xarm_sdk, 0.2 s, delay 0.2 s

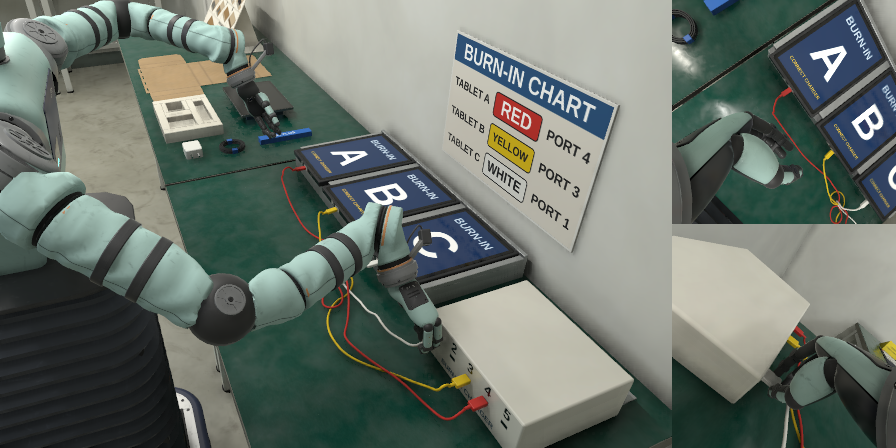R 595 -376 53, 16 0 -99, 4 -100 1, 7, tips 12 28 104, 18 51 105, 1 45 105. L 510 189 200, 31 -85 -42, -6 -46 88, 20, tips 12 -23 105, 18 -56 106, 3 -56 106. Base. Camera 234 -901 720, 29 76 -58, 93 -36 0
right.set_servo_cartesian([595.0, -375.7, 53.3, 179.7, -9.4, 2.4])
right.set_gripper_position(73)
right.move_thumb(11.7, 28.4, 104.0)
right.move_index(17.7, 50.8, 105.2)
right.move_middle(0.8, 45.0, 105.4)
left.set_servo_cartesian([510.0, 189.2, 199.9, 115.5, -11.4, 14.9])
left.set_gripper_position(214)
left.move_thumb(12.1, -23.0, 104.5)
left.move_index(17.7, -55.8, 105.5)
left.move_middle(3.0, -55.9, 105.6)
base.move(0.0, 0.0, 0.0)

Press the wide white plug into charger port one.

right.set_servo_cartesian([595.3, -377.2, 54.9, 179.7, -9.1, 2.3])
right.set_gripper_position(26)
right.move_thumb(13.1, 27.6, 103.2)
right.move_index(17.8, 53.1, 104.6)
right.move_middle(3.0, 53.0, 104.9)
left.set_servo_cartesian([516.6, 178.3, 179.4, 112.2, -10.0, 15.3])
left.move_thumb(12.1, -22.2, 104.5)
left.move_index(17.6, -55.9, 105.6)
left.move_middle(3.0, -55.7, 105.5)
base.move(-0.2, 0.0, 0.0)
